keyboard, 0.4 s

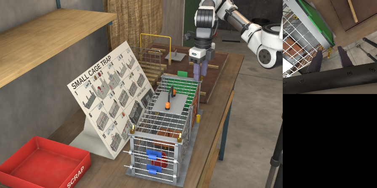R 217 550 1068, 0 100 0, 65 0 76, 43. Base. Camera 732, -1 51 86, 100 2 0

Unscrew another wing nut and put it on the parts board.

> a1 e44
